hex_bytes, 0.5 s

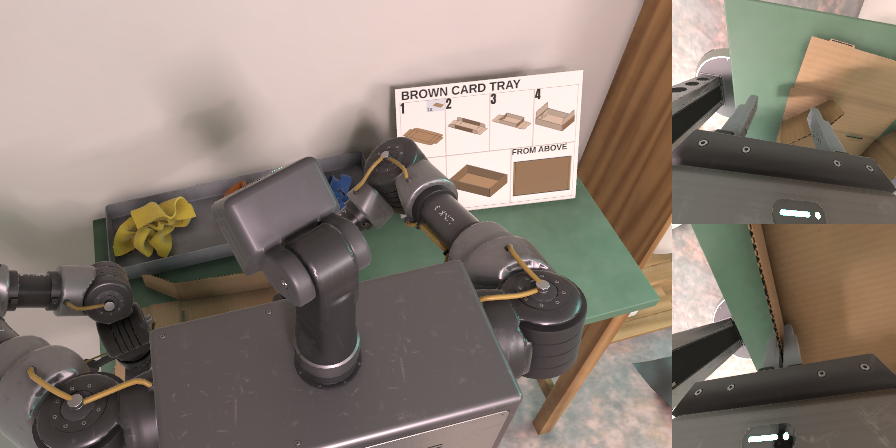R -138 1183 563, -25 97 -4, -17 0 99, 2. L -368 1157 515, 0 100 0, -17 0 99, 70. Base. Camera 1203, -2 79 61, 100 2 0

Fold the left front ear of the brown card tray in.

800800800800800800FFF6098F07F88077FA80057D800800800
